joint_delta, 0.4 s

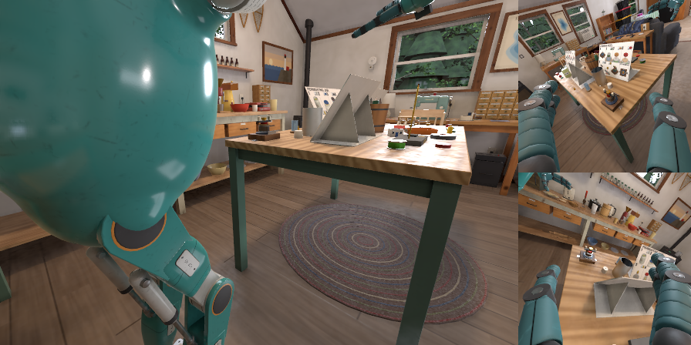R joints 37 118 -39 88 20 69 141, 472 -403 1152, 45 86 -23, 83 -32 45, 126, tips 0 -75 146, 12 74 147, -12 74 147. L joints 20 55 39 133 -79 68 -122, 416 260 1145, 64 -73 -24, -76 -54 -36, 126, tips 0 75 145, 12 -74 147, -12 -74 147. Torso joints 445. Base. Camera -294 -474 936, 83 48 -29, 50 -87 -2

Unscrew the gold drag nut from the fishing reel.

R500464509489456490529500 L486492477494490496489500 T507
